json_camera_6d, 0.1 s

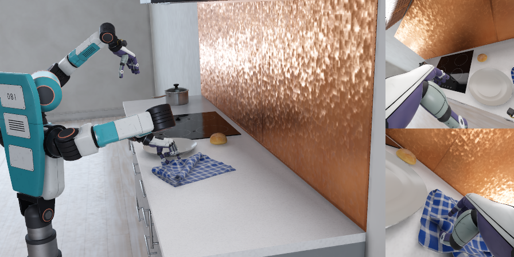R -90 138 2115, 39 89 25, 92 -38 -8, 22, tips 15 19 122, 15 75 123, 6 37 87, -9 31 78, -19 32 70. L -294 -257 2183, 5 97 26, -56 24 -80, 93, tips 15 10 122, 21 -103 119, 4 -105 123, -13 -106 119, -28 -102 98. Camera 1615, -5 -96 -26
{"right": {"position": [-0.090, 0.138, 2.115], "rotation": [-0.019, -0.261, 0.965, 0.922, -0.378, -0.084], "gripper": 0.022, "thumb": [0.015, 0.019, 0.122], "index": [0.015, 0.075, 0.123], "middle": [0.006, 0.037, 0.087], "ring": [-0.009, 0.031, 0.078], "little": [-0.019, 0.032, 0.070]}, "left": {"position": [-0.294, -0.257, 2.183], "rotation": [0.830, 0.104, -0.549, -0.556, 0.240, -0.796], "gripper": 0.093, "thumb": [0.015, 0.010, 0.122], "index": [0.021, -0.103, 0.119], "middle": [0.004, -0.105, 0.123], "ring": [-0.013, -0.106, 0.119], "little": [-0.028, -0.102, 0.098]}}

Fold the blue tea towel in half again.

{"right": {"position": [-0.079, 0.140, 2.115], "rotation": [-0.017, -0.262, 0.965, 0.923, -0.376, -0.085], "gripper": 0.022, "thumb": [0.015, 0.019, 0.121], "index": [0.015, 0.076, 0.123], "middle": [0.006, 0.036, 0.087], "ring": [-0.009, 0.031, 0.078], "little": [-0.018, 0.033, 0.071]}, "left": {"position": [-0.295, -0.257, 2.183], "rotation": [0.830, 0.104, -0.548, -0.556, 0.241, -0.796], "gripper": 0.093, "thumb": [0.015, 0.010, 0.122], "index": [0.021, -0.103, 0.119], "middle": [0.004, -0.105, 0.123], "ring": [-0.013, -0.106, 0.119], "little": [-0.028, -0.102, 0.098]}}
